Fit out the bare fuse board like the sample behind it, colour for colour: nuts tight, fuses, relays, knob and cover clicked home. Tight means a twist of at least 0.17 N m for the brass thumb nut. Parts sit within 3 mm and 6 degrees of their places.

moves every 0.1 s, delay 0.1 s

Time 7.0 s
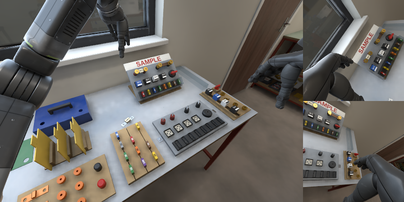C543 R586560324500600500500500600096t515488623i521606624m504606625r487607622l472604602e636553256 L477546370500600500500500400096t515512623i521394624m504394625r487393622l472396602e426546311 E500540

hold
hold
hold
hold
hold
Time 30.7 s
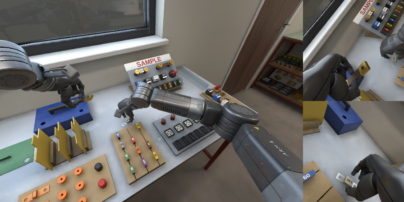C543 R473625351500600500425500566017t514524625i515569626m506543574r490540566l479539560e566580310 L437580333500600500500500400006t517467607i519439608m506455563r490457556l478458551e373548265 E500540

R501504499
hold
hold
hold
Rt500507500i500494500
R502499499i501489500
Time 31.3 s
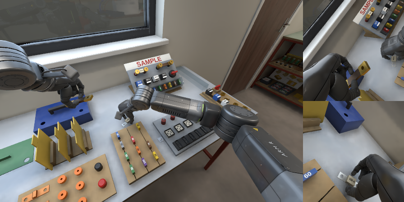C543 R473626351500600500425500566016t515525625i515568626m506543574r490540566l479539560e566581310 L437580333500600500500500400006t517467607i519439608m506455563r490457556l478458551e373548265 E500540

Rt500507500i500494500
Rt500506500i500494500
Rt501505498i501495498r500500499
Rt502511496i502488496m500500497r500500497l500500498
Rt502516494i503483493
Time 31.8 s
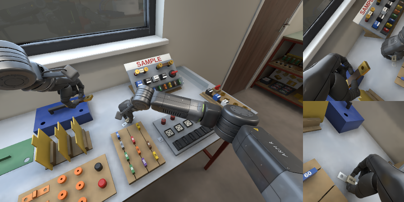C543 R473626351500600500425500566007t515530624i516561626m506544574r490540565l479539559e567581310 L437580333500600500500500400006t517467607i519439608m506455563r490457556l478458551e372548265 E500540

Rt501517494m500500497r500500497l501500497
Ri502484494m500500497r500500497
Rm500500497r500500497l501501498
Ri503484494m500500497r500500497l500500498
Rt503517495m500500497r500500497l500500498
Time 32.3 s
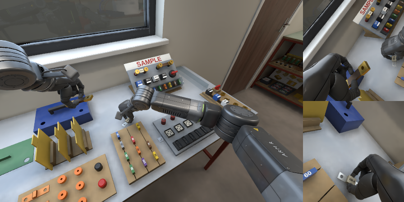C543 R473626350500600500425500566006t514531624i516560625m506544569r490540561l479540555e567581310 L437580333500600500500500400006t517467607i519439608m506455563r490457556l478458551e373548265 E500540

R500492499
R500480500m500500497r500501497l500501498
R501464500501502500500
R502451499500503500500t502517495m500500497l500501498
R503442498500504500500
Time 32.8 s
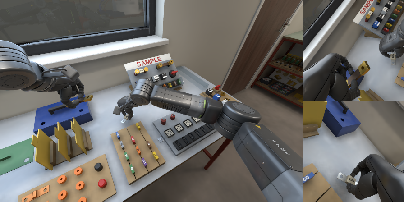C543 R473615351500600500426500567006t515531624i516560625m506544565r490541557l479541553e567576311 L437580333500600500500500400006t517467607i519439608m506455563r490457556l478458551e373548265 E500540

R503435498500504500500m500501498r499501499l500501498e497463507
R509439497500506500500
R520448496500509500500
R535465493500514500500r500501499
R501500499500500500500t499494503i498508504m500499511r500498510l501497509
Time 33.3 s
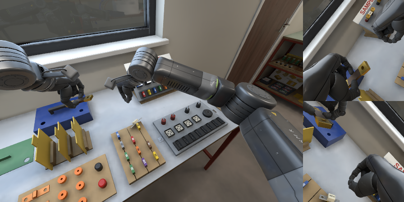C543 R480589349500600501435499576000t516541622i518551622m506545563r490542556l478542551e571562313 L437580333500600500500500400006t517467607i519439608m506455563r490457556l478458551e373548265 E500540

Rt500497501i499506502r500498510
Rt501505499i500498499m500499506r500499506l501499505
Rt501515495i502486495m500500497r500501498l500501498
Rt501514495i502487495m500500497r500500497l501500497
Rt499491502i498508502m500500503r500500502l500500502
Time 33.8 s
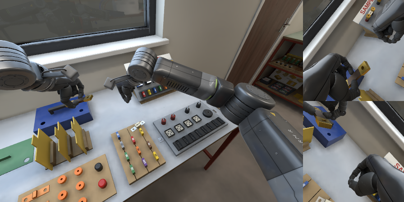C543 R476593350500600500432500573000t515542622i517552623m507543569r490541562l479539556e568564313 L437580333500600500500500400006t517467607i519439608m506455563r490457556l478458551e373548265 E500540

R505506497499500502500t499485502i498514502r500499503l500499502
R510515495497500504500t499484502i498515502r500500502l500500503
R519528493494500507500t500490501r500500501 Lt501492497
R527538492492499509500
R529540491491499509500e536532485
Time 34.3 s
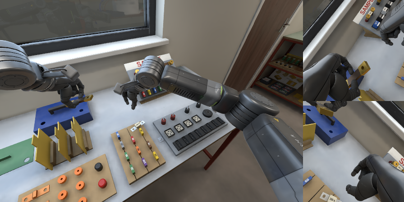C543 R482602348492599494432499573014t515526624i515567625m507543574r490540566l479539560e577573310 L437580333500600500500500400006t518467607i519439608m506455563r490457556l478458551e373548265 E500540

R524535492492500508500e530526485
R515527494495500506500
R508522495
R504516497
R503511499
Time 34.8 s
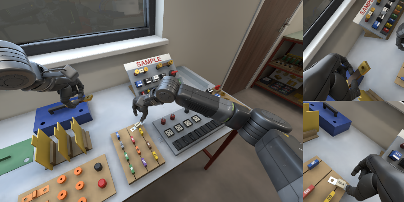C543 R488616345484598486431499573015t515526624i515568625m507543574r490540566l479539560e585582305 L437580333500600500500500400006t518467607i519439608m506455563r490457556l478458551e372548265 E500540

R502506500
hold
hold
hold
R499499493t500499500
R498501488
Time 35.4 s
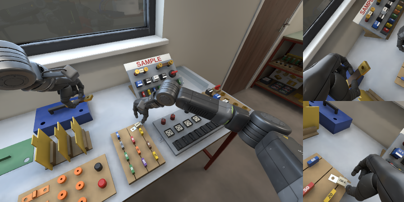C543 R488618345484598486431499573015t515526624i515568625m507543574r490540566l479539560e585583305 L437580333500600500500500400006t518467607i519439608m506455563r490457556l478458551e372548265 E500540

R497504486
R497506489
R498508493
R499510497
hold
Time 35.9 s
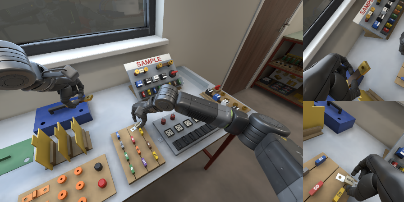C543 R487621340484598486431499573015t515525624i515568625m507543574r490540566l479539560e585586304 L437580333500600500500500400006t518467607i519439608m506455563r490457556l478458551e372548265 E500540

R500503500
hold
Rt500506500i500495500
Rt500506500
R501500499t500506500i500495500
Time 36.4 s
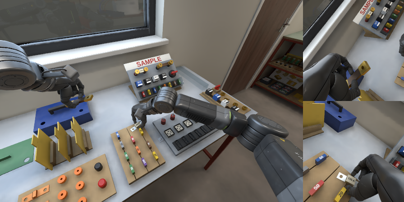C543 R486622341484598486431499573011t515528625i515564626m507543574r490540566l479539560e585586304 L437580333500600500500500400006t518467607i519439608m506455563r490457556l478458551e372548265 E500540

Rt500505500i501494500
Rt500505500
Rt500502499i500498499
Rt501509497i501493497m500500499r500500499l500500499
Rt501515495i502487495m500500497r500500497l500500497
